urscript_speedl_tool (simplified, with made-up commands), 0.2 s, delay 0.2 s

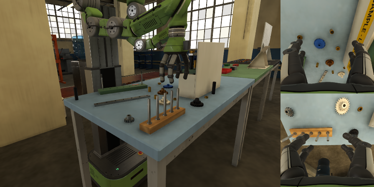R 134 106 603, -1 100 0, 70 0 72, 89, tips 18 -56 147, 18 49 147, -18 49 147, -18 -49 147. L 257 109 1065, 0 100 0, 72 0 -70, 126, tips 18 74 147, 18 -74 147, -18 -74 147, -18 74 147. Base. Camera 1118, -1 27 96, 100 3 0

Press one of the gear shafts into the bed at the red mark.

right: speedl(in_tool([-0.059, 0.005, 0.032, 0.00, 0.00, 0.00]), a=5)
right: rq_move(136)
right: set_thumb([0.000, 0.028, 0.000])
right: set_index([0.000, -0.036, 0.000])
right: set_middle([0.000, -0.036, 0.000])
right: set_ring([0.000, 0.036, 0.000])
left: speedl(in_tool([0.000, 0.000, 0.000, 0.00, 0.00, 0.00]), a=5)
left: rq_move(0)
left: set_thumb([0.000, 0.000, 0.000])
left: set_index([0.000, 0.000, 0.000])
left: set_middle([0.000, 0.000, 0.000])
left: set_ring([0.000, 0.000, 0.000])
set_base([0.000, 0.000, 0.00])
